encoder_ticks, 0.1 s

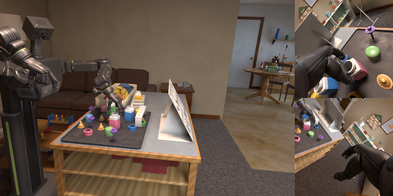R joints 30 127 -24 101 138 -59 -26, 384 -473 333, 0 0 -100, 96 29 0, 56, tips 13 5 105, 20 74 105, 5 74 105, -9 34 55, -18 33 50. L joints 96 17 -102 98 58 -65 75, 539 -48 105, 0 0 -100, -96 30 0, 67, tips 12 1 105, 20 -79 105, 6 -79 105, -8 -33 55, -18 -33 50. Torso joints 668. Base. Camera 839 -1154 521, -10 96 -27, 99 11 4
2388,3494,1770,3202,3620,1373,1754,56,13,5,105,20,74,105,5,74,105,-9,34,55,-18,33,50,3135,2239,891,3165,2703,1303,2897,67,12,1,105,20,-79,105,6,-79,105,-8,-33,55,-18,-33,50,668,0,0,2048

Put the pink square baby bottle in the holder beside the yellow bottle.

2388,3494,1770,3203,3620,1373,1754,56,13,5,105,20,73,105,5,74,105,-9,34,55,-17,33,50,3108,2236,876,3159,2669,1317,2912,68,12,1,105,20,-79,105,6,-79,105,-8,-34,55,-17,-33,49,668,0,0,2048
